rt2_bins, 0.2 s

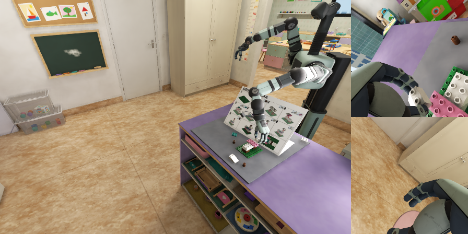R 523 -302 333, 0 0 -100, 50 -87 0, 47, tips 13 9 104, 20 69 105, 5 69 105, -8 34 55. L 428 610 105, 0 -1 -100, 46 -89 1, 26, tips 13 -19 104, 20 -57 105, 6 -57 105, -8 -35 47. Base. Camera 702 1430 752, 22 -81 -55, -97 -24 -3

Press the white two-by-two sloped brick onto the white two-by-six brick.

0 128 128 128 128 128 128 105 128 128 128 128 128 128 128 128 128 128 128 128 127 114 128 129 130 158 220 128 128 128 128 128 128 128 128 128 128 128 128 128 128 128
